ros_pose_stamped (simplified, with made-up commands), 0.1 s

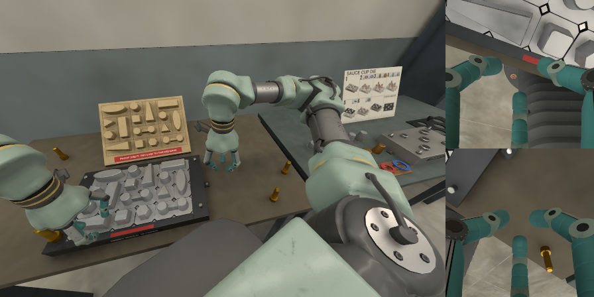R 361 -219 119, 0 0 -100, -13 -99 0, 26, tips 0 -21 146, 18 10 146, -19 11 146. L 400 157 85, 0 0 -100, 52 -86 0, 43, tips 0 30 146, 26 -15 146, -26 -15 146. Base. Camera 95 -45 493, 61 -40 -69, -55 -84 0
right_pose: {position: {x: 0.3605, y: -0.2190, z: 0.1190}, orientation: {x: -0.998, y: 0.064, z: -0.001, w: 0.001}}
right_gripper: {position: 0.0260}
right_thumb: {thumb_x: 0.0000, thumb_y: -0.0211, thumb_z: 0.1465}
right_index: {index_x: 0.0178, index_y: 0.0103, index_z: 0.1461}
right_middle: {middle_x: -0.0185, middle_y: 0.0108, middle_z: 0.1461}
left_pose: {position: {x: 0.4002, y: 0.1573, z: 0.0854}, orientation: {x: 0.963, y: 0.268, z: 0.002, w: 0.000}}
left_gripper: {position: 0.0430}
left_thumb: {thumb_x: 0.0000, thumb_y: 0.0295, thumb_z: 0.1464}
left_index: {index_x: 0.0256, index_y: -0.0147, index_z: 0.1464}
left_middle: {middle_x: -0.0255, middle_y: -0.0146, middle_z: 0.1462}
base: {forward: 0.0000, left: 0.0000, turn_left: 0.000}

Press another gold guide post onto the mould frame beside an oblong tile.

right_pose: {position: {x: 0.3605, y: -0.2193, z: 0.1189}, orientation: {x: -0.998, y: 0.064, z: -0.001, w: 0.001}}
right_gripper: {position: 0.0265}
right_thumb: {thumb_x: 0.0000, thumb_y: -0.0209, thumb_z: 0.1463}
right_index: {index_x: 0.0174, index_y: 0.0099, index_z: 0.1461}
right_middle: {middle_x: -0.0183, middle_y: 0.0107, middle_z: 0.1460}
left_pose: {position: {x: 0.4002, y: 0.1570, z: 0.0855}, orientation: {x: 0.963, y: 0.268, z: 0.002, w: 0.000}}
left_gripper: {position: 0.0432}
left_thumb: {thumb_x: 0.0000, thumb_y: 0.0296, thumb_z: 0.1464}
left_index: {index_x: 0.0257, index_y: -0.0148, index_z: 0.1463}
left_middle: {middle_x: -0.0257, middle_y: -0.0146, middle_z: 0.1462}
base: {forward: 0.0000, left: 0.0044, turn_left: -0.113}
